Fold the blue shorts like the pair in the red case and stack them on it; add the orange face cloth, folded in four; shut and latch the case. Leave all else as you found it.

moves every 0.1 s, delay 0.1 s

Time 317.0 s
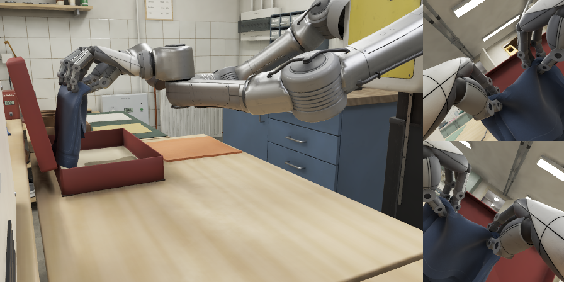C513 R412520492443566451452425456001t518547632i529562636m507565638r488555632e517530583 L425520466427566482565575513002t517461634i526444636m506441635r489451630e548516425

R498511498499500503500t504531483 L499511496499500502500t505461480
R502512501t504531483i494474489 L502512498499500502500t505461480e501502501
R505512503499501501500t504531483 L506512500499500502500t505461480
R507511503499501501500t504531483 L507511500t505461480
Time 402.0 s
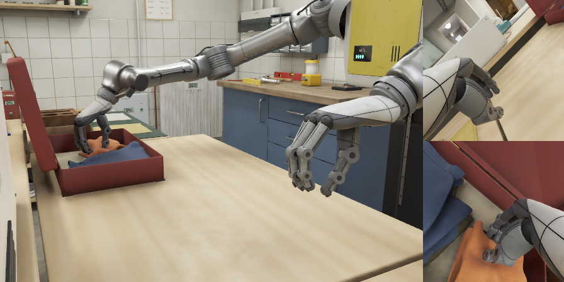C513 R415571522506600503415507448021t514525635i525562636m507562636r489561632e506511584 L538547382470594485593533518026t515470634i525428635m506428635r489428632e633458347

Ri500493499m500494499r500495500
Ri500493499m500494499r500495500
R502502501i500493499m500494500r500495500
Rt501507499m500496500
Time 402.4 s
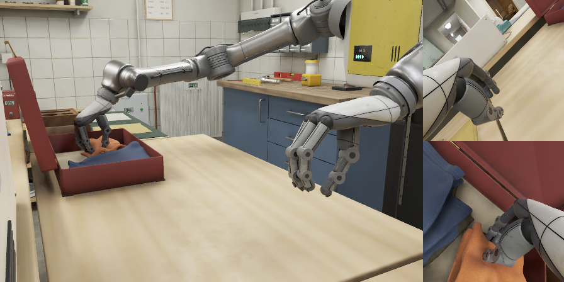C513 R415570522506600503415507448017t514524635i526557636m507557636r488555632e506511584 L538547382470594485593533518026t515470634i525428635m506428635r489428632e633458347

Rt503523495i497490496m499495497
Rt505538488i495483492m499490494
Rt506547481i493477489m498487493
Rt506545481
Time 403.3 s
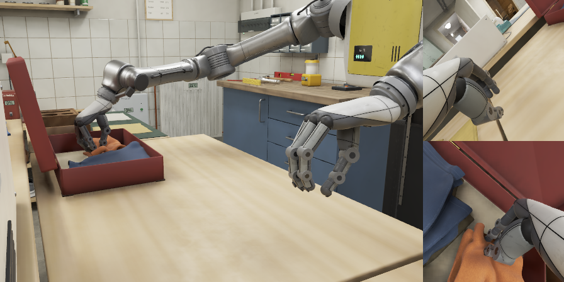C513 R415570522506600503415507448005t515532634i525552635m502554636r488552632e506511584 L538547382470594485593533518026t515470634i525428635m506428635r489428632e633458347

Rt506543481
Rt506543481
R501504500t506543480
Rt506543480
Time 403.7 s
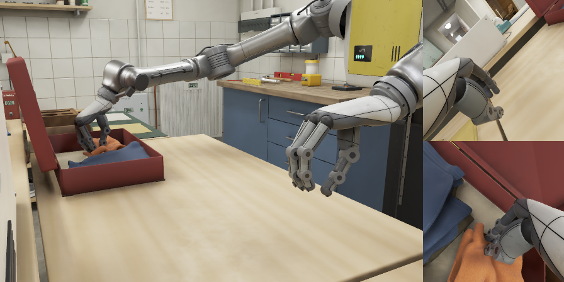C513 R415570522506600503415507448004t516533634i525552635m508554636r488553632e506511584 L538547382469594485593533518026t515470634i525428635m506428635r489428632e633458347

R501503501t506543480
Rt506543480
Rt506543480
Rt506543480
Rt506543480
Rt506543480
Rt506543480
Rt506543480
Rt506543480
Rt506543480
Rt506543480
R501499501t506543480
R502499501t506543480
R503499501t506543480
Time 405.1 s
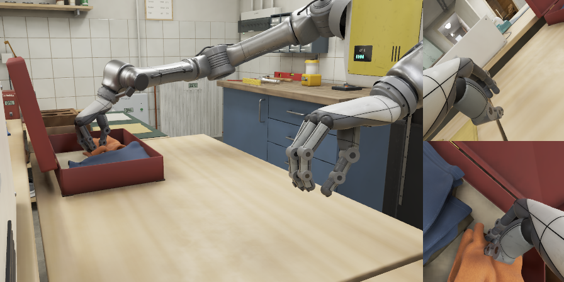C513 R415570522506600503415507448004t516533634i525552635m508554636r488553632e506511584 L538547382470594485593533518026t515470634i525428635m506428635r489428632e633458347

R504495501t506543480m497485492
R505492502t506543480
R505490502t506543480
R504491502t506542480
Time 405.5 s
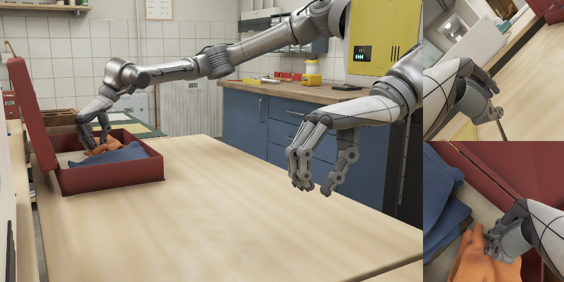C513 R416568523506600503415507448004t516534634i525553635m508555637r488553632e506510586 L538547382470594485593533518026t515470634i525428635m506428635r489428632e633458347

R503494501t506542480
R502496501t506542480
Rt506542480
Rt506542480
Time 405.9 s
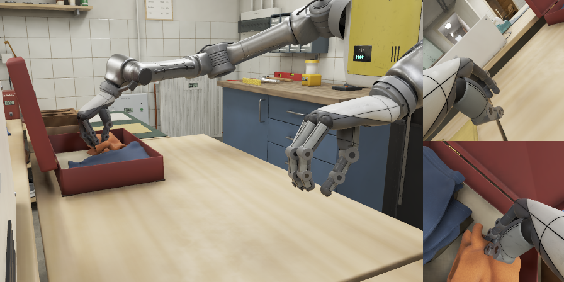C513 R417566523506600503415507448004t516534634i525553635m508555637r488553632e507509587 L538547382470594485593533518026t515470634i525428635m506428635r489428632e633458347

R501499500t506542480
Rt506542480
R500499500t506542480
R497498499t506542480
R494498497500500499500t506542480
R492497495500501499500t506542480
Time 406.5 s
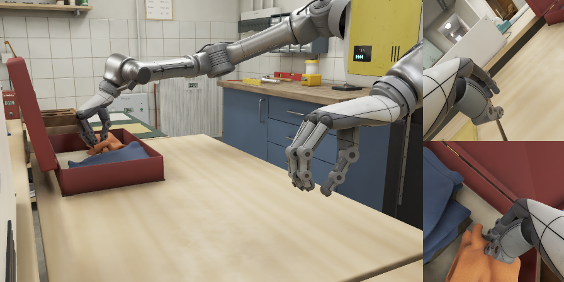C513 R416566523507600503415507448004t516534634i525553635m508555637r488553632e506509587 L538547382470594485593533518026t515470634i525428635m506428635r489428632e633458347

R490497493501502499500t506542480
R489498494t506542480
R489498494500501500500t506542480
R490500494t506542480
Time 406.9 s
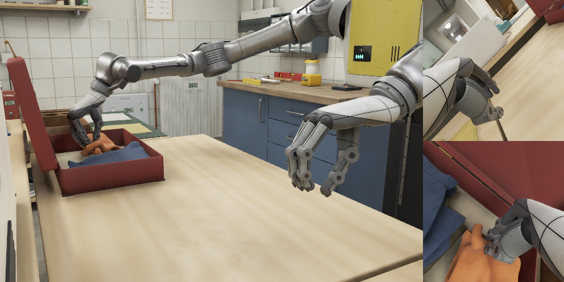C513 R411565520508600504414509449004t516534634i525553635m508555637r488553632e503508580 L538547382470594485593533518026t515470634i525428635m506428635r489428632e633458347

R490501494t506542480
R490502495t506542480
R492501495t506542480
R495500496t506542480
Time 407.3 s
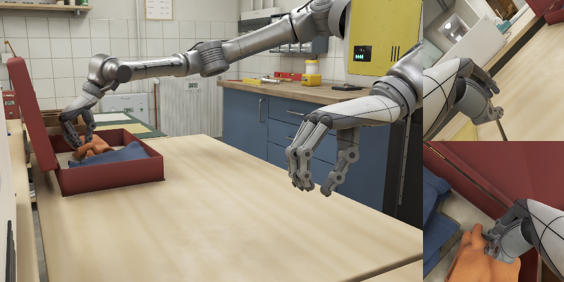C513 R406566517509600503414509450004t516534634i525553635m508555637r488553632e501507572 L538547382470594485593533518026t515470634i525428635m506428635r489428632e633458347

R498500499t506542480
R500499500t506542480
Rt506542480
Rt506542480
Rt506542480
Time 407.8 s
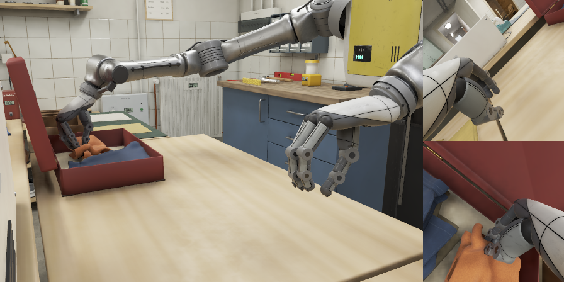C513 R405566516508600503414509450004t516534634i525553635m508555637r488553632e500507569 L538547382470594485593533518026t515470634i525428635m506428635r489428632e633458347

R501501501t506542480
R501505501t506542480
R501508501t506542480
R502509501t506542480
R502508501t506542480
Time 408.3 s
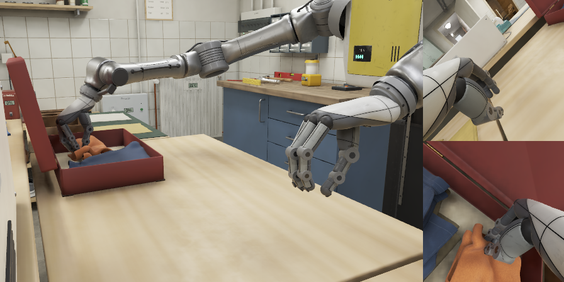C513 R405569516508600503414509450004t516534634i525553635m508555637r488553632e500508569 L538547382470594485593533518026t515470634i525428635m506428635r489428632e633458347

R502507501t506542480
R502504501t506542480
Rt506542480
R501503501t506542480
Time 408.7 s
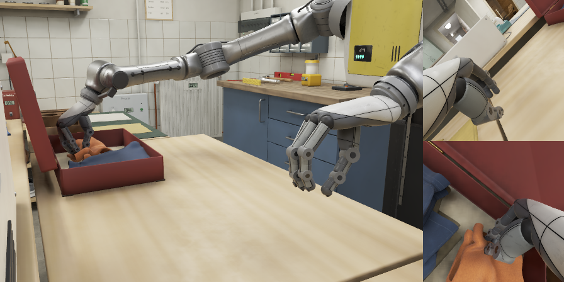C513 R405570516508600503414508450004t516534634i525552635m508555637r488553632e500509568 L538547382469594485593533518026t515470634i525428635m506428635r489428632e633458347

Rt506542480
R502503501t506542480
Rt506542480
Rt506542480
Rt506542480
Rt506542480
Rt506542480
Rt506542480
Rt499497500
Rt495468500
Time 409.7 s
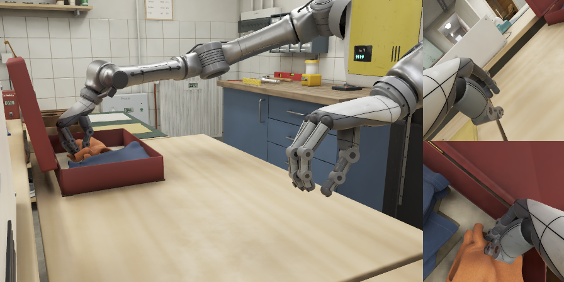C513 R405570516508600503414509450004t516534634i525552635m508555637r488553632e500509568 L538547382469594485593533518026t515470634i525428635m506428635r489428632e633458347

Rt496474501
Rt497481500
Rt498487500
Rt498487499
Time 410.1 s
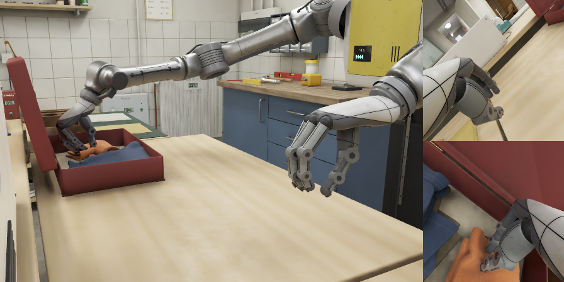C513 R405571516508600503414509450014t511506636i519531624m505540629r488551631e500509568 L538547382470594485593533518026t515470634i525428635m506428635r489428632e633458347

Rt498484497
hold
hold
hold
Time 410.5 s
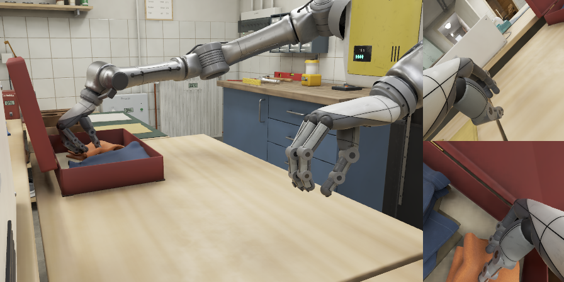C513 R405571516508600504414509450029t509490633i519531624m505540629r489551631e500509568 L538547382470594485593533518026t515470634i525428635m506428635r489428632e633458347

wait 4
R502500501
hold
hold
hold
R502493501500501501500
R502487501500502502500
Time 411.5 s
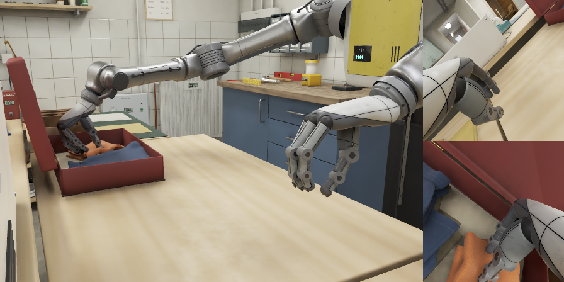C513 R405571516508600503414509450030t509489633i519531624m505540629r489551631e501509568 L538547382470594485593533518026t515470634i525428635m506428635r489428632e633458347

R503482501500503502500
R503479502499505502500t500499500
R503479502499507502500
R502485501500507502500
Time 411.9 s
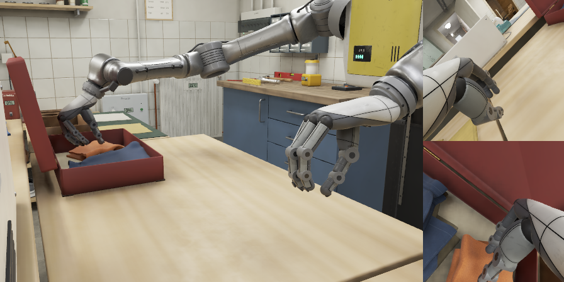C513 R406564517506600503411506454031t508488632i519531624m505540629r489551631e501508573 L538547382470594485593533518026t515470634i525428635m506428635r489428632e633458347

R502493500500504501500
hold
R501499501
Ri500501501
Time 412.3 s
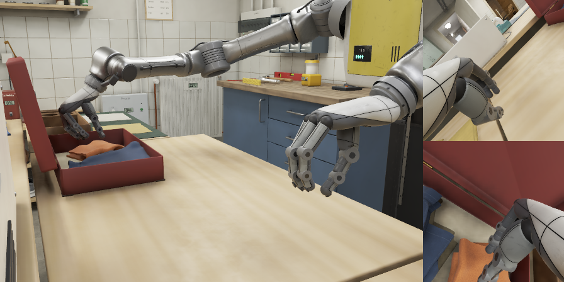C513 R406561517504600502408505460032t508487632i519531624m505540629r489551631e502508575 L538547382470594485593533518026t515470634i525428635m506428635r489428632e633458347

Ri504515508m500498497r500498499
Rt500501500i506540515m499495482r501489487
Rt500502501i502563512m500499466r501483465
Ri494561502m502508460r501493450
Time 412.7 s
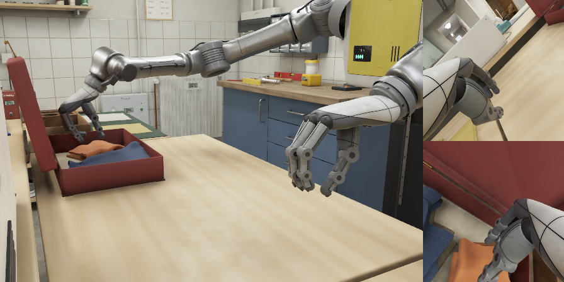C513 R406561517504600502408505460043t509488632i524559637m504534615r489542622e502508575 L538547382470594485593533518026t515470634i525428635m506428635r489428632e633458347

Ri494535497m502513473r500503460
Ri494519495m502509489
Ri498508498m501504497r500503495
Rr499502497
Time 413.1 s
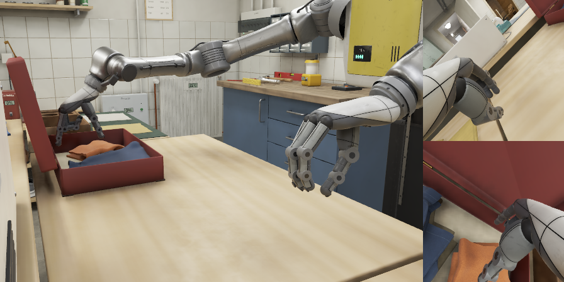C513 R406561517504600502408505460072t509490633i517610635m507547581r490541575e502508575 L538547382470594485593533518026t515470634i525428635m506428635r489428632e633458347

Rr499502497
R501499500500502500500t501506501i500494501
R501499500500505501500t501509501i499492501r500501499
R502499501500508501500t502511501i500490500
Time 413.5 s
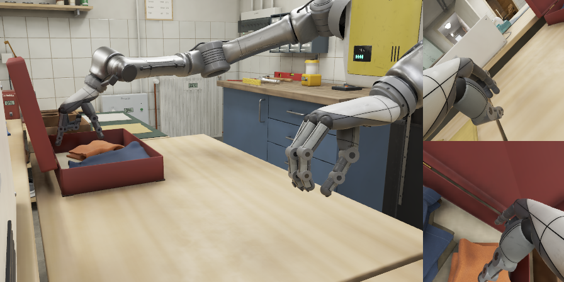C513 R406561517504600502408505462067t509493634i517605636m507547580r489543571e502508575 L538547382470594485593533518026t515470634i525428635m506428635r489428632e633458347

R502500501500511501500t502511500
R502500501500513501500t502510500i500498498
R502500501500514501500t502510500i500497499
R501499501500515501500t502510500i500493500
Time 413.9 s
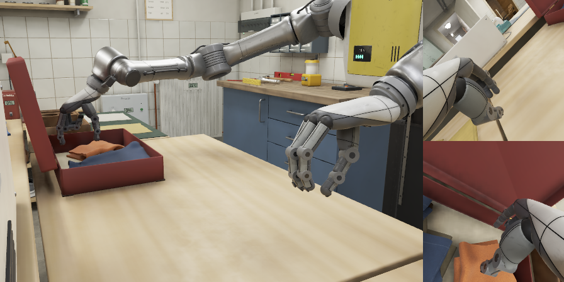C513 R406561517503600502402503478049t511507634i516598636m507547580r489543571e502510574 L538547382470594485593533518026t515470634i525428635m506428635r489428632e633458347

R501499501500515502500t502510500i500490500
R502500501500515502500t502509500i500490500
R502500501500516501500t502509500i500490500
R501500501500516501500i500490500
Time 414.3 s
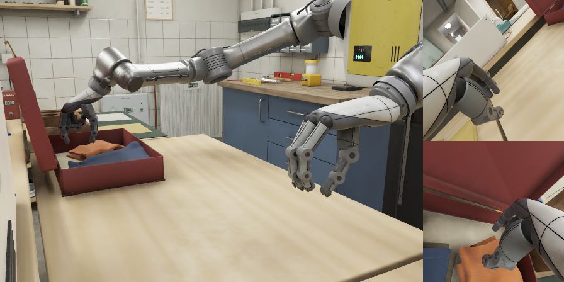C513 R406561517501600500400501501031t513519634i516586636m507547580r489543571e503513572 L538547382470594485593533518026t515470634i525428635m506428635r489428632e633458347

R501500500500515501500t500505499i501491499r500500499
R502501501500515501500t500496500i500499500r501500500
R501501501500515501500t500498500i500499500r500500501
R501502500500515501500t500502500i500497500r500500501
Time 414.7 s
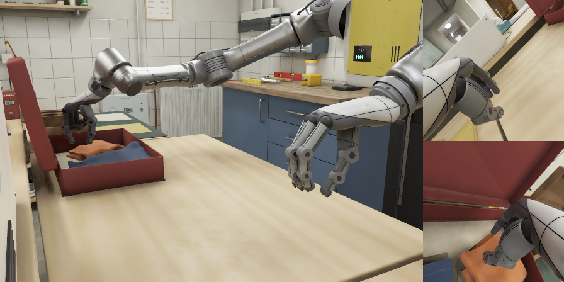C513 R407562517500600500403500525024t514522634i517578635m507547580r490543571e503515567 L538547382470594485593533518026t515470634i525428635m506428635r489428632e633458347

R500503501500516501500t501517497i501483496m500500498r500500498
R500503500500516501500t500501500i499500500m500500501r500500499e498499481
R500503501500515501500t499497501
R500503501500515501500r500500501
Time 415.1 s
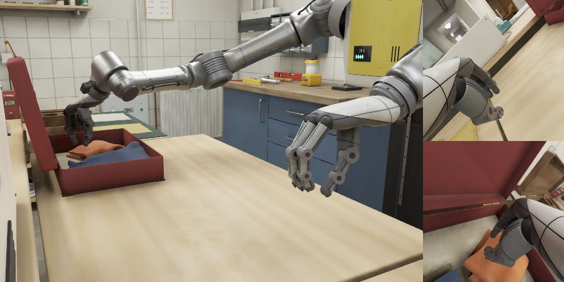C513 R406563517498600499412499547014t515529633i517572634m507547580r489543570e502516560 L538547382470594485593533518026t515470634i525428635m506428635r489428632e633458347

R500503501499515501500
R501503500500514500500
R501503501500513500500
R501501501500511501500
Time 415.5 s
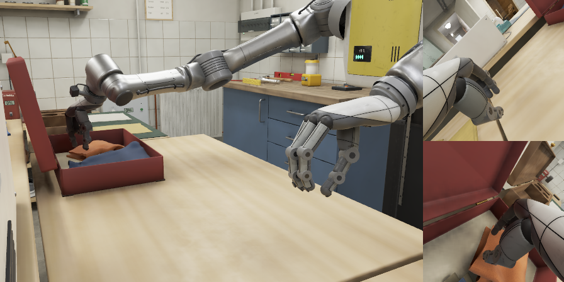C513 R406565517498600499424499565022t514524634i516577635m507547581r489543571e502516553 L538547382470594485593533518026t515470634i525428635m506428635r489428632e633458347

R501501501500508501500
R501500501500505500500
hold
hold
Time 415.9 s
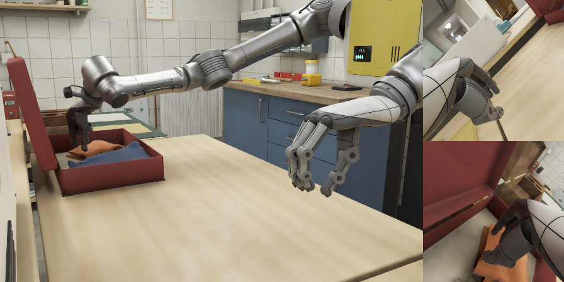C513 R406566517497600499431499573022t514524634i516577635m507547581r489543571e501515547 L538547382470594485593533518026t515470634i525428635m506428635r489428632e633458347

hold
R501503502
R500506502
R500508503500499501500
R501507503
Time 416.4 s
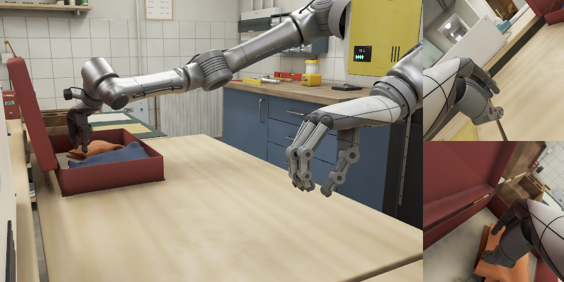C513 R405567518497600499431499573022t514524634i516577635m507547581r489543571e502515547 L538547382470594485593533518026t515470634i525428635m506428635r489428632e633458347

R501504503
hold
hold
hold
R501501501
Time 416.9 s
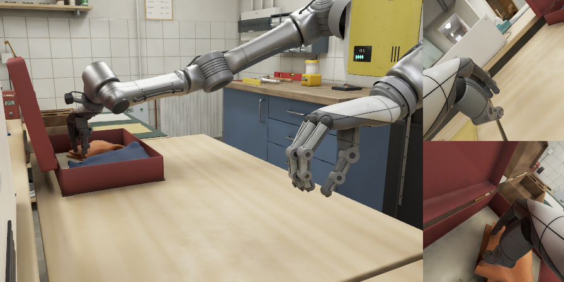C513 R405569518496600499431498572022t514524634i516577635m507547581r489543571e502516547 L538547382470594485593533518026t515470634i525428635m506428635r489428632e633458347

R501504501
R502506501
R502506501
R501505501
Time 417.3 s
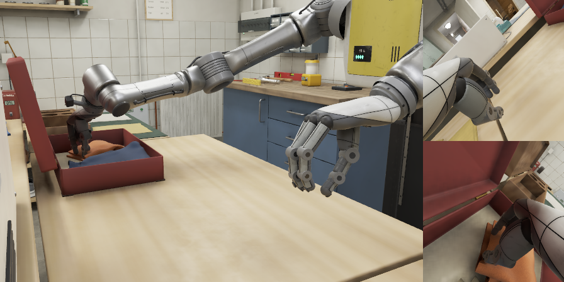C513 R405571518496600499431498572022t514524634i516577635m507547581r489543571e502517546 L538547382470594485593533518026t515470634i525428635m506428635r489428632e633458347

R501503501
R501502501
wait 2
R501503501
hold
R501502501
hold
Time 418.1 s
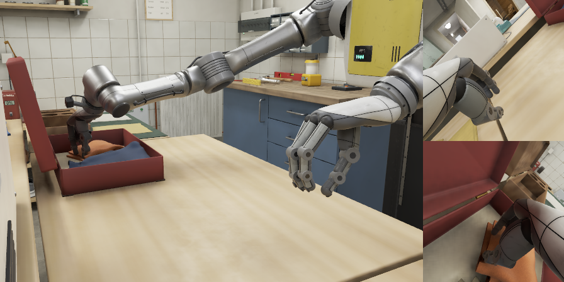C513 R405571518496600499431498572022t514524634i517577635m507547581r489543571e502517546 L538547382469594485593533518026t515470634i525428635m506428635r489428632e633458347

Ri501501500
hold
Rt500500499
hold
Rt501504500i500498500
Ri499497500
Ri499497500
Rt501504500i500496500
R502503501t501504500i500495500
Rt501505500i500495500
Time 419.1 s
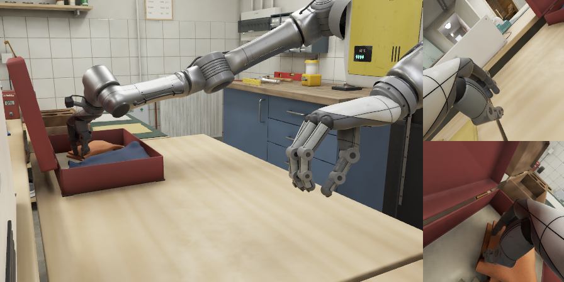C513 R405571518496600499431498572019t515526634i516575635m507547581r489543571e502517546 L538547382469594485593533518026t515470634i525428635m506428635r489428632e633458347

Ri500495500
Rt501505500i501494500
Rt501505500i501494500
Rt501505500i501493500
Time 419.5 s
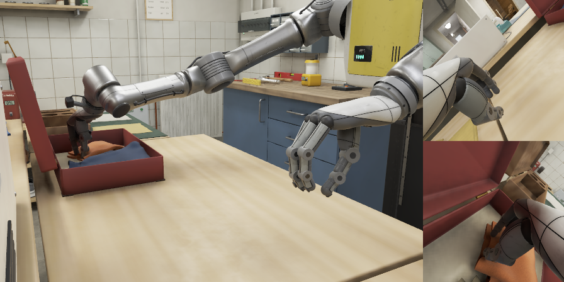C513 R405571518496600499431498572014t515529634i516571636m507547581r489543571e503517546 L538547382469594485593533518026t515470634i525428635m506428635r489428632e633458347

Rt501506500i501493500
R501502502t501506499i501492499
Rt501506499i501491499
R501503501t501506499i501492499
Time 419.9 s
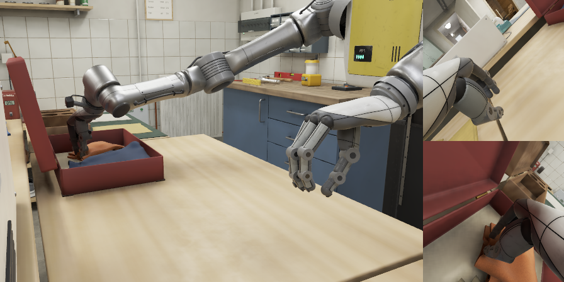C513 R405571518496600499431498572006t516534635i517565636m507547581r489543571e502517546 L538547382469594485593533518026t515470634i525428635m506428635r489428632e633458347

Rt501505500i501493499
Rt501505500i500497499
Rt501508498i501490497m500500499
Rt502523492i504475490m500500497r500500498
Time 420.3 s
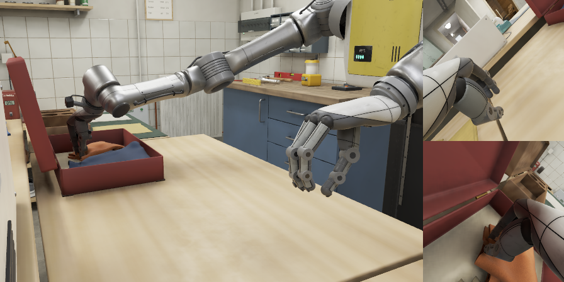C513 R405571518496600499431498572002t516536635i518561636m507547581r489543571e502517546 L538547382469594485593533518026t515470634i525428635m506428635r489428632e633458347

Rt504536483i507463480m500500496r500500497
Rt505539480i508462477r500500497
Rt505539480m500500497r500500497
Rt505539481i508463478m500500497r500500497
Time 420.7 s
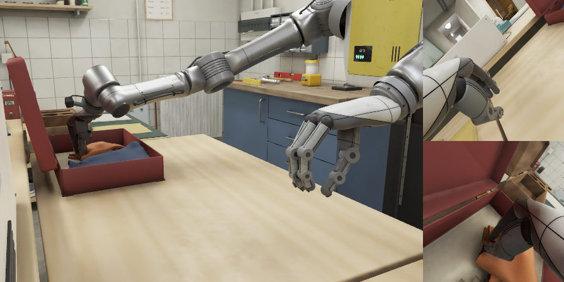C513 R405571518496600499431498572000t516538634i518556635m507547577r489543568e502517546 L538547382469594485593533518026t515470634i525428635m506428635r489428632e633458347

R502503501t505539481i508462478m500500497r500500497
Rt505539480m500500497r500501497
Rt505540480i508462477m500500497r500501497
Rt505541480i508462477m500500497r500501497
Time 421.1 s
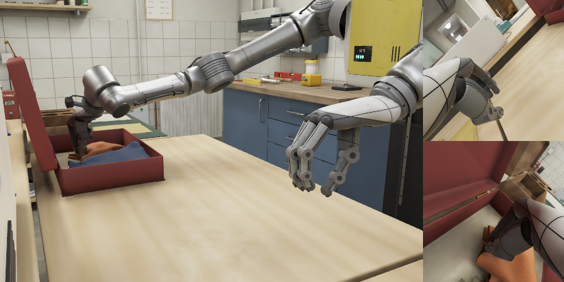C513 R405572518496600499431498572000t516538635i518555635m507547573r489544564e503517546 L538547382469594485593533518026t515470634i525428635m506428635r489428632e633458347

Rt505541480m500500497
Rt505541480m500500497r500501498
Rt505541479m500501498
Rt505541479m500501498r500502499
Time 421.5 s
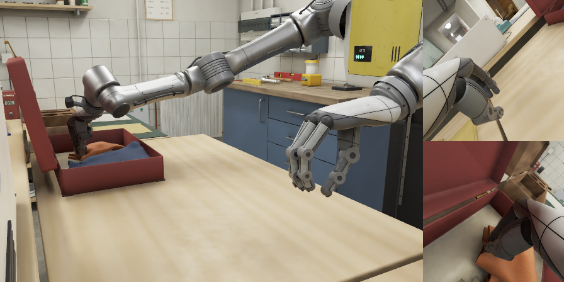C513 R405571518496600499431498572000t516538635i518555635m507547569r489545561e503517546 L538547382469594485593533518026t515470634i525428635m506428635r489428632e633458347

Rt505541479
Rt505541479
Rt505541479
Rt505541479
Rt505541479
Rt505541479
Rt505541479
Rt505541479
Rt505541479
R501499501t505541479
R502499502t505541479
R503497502t505541479
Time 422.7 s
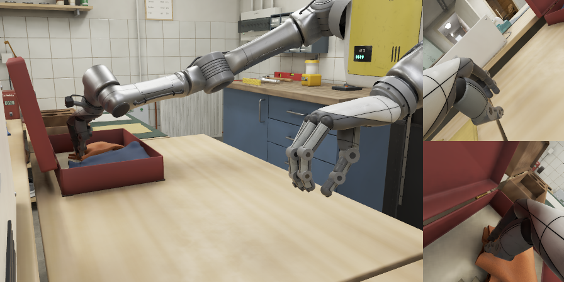C513 R405571518496600499431498572000t516538635i518555635m507548567r489547560e502517546 L538547382470594485593533518026t515470634i525428635m506428635r489428632e633458347

R504493503499500499500t505541479
R504490503t505541479
R503488503t505541479
R503490502t505541479
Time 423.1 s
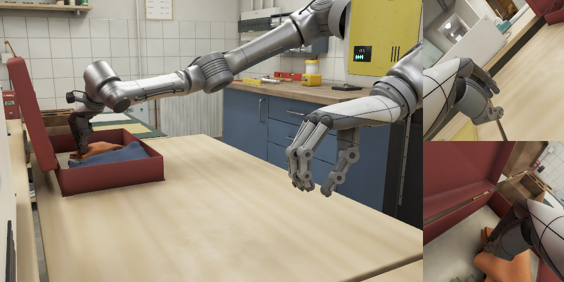C513 R406568519497600498431499572000t516538635i518555635m507548567r489547560e502517548 L538547382470594485593533518026t515470634i525428635m506428635r489428632e633458347

R503493502t505541479
R502496502t505541479
Rt505541479
Rt505541479
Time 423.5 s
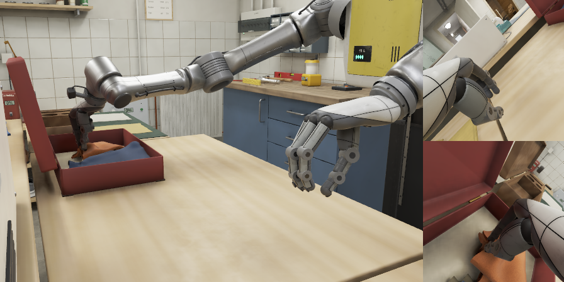C513 R407566519497600498431499572000t516538635i518555635m507548567r489547560e502517550 L538547382470594485593533518026t515470634i525428635m506428635r489428632e633458347

Rt505541479
Rt505541479
R501498501t505541479
R502497502t505541479
R503496503t505541479
R504496503t505541479
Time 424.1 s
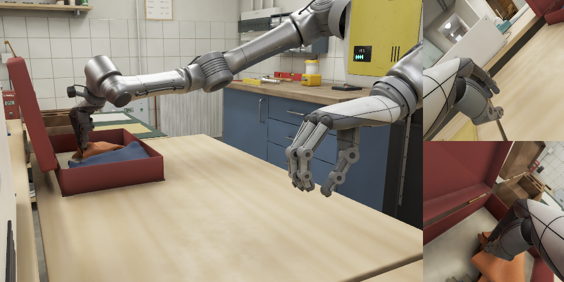C513 R407565519497600498431499572000t516538635i518555635m507548567r489547560e502517551 L538547382470594485593533518026t515470634i525428635m506428635r489428632e633458347

R504496504t505541479
R505497504t505541479
R505498505t505541479
R505499505500501500500t505541479
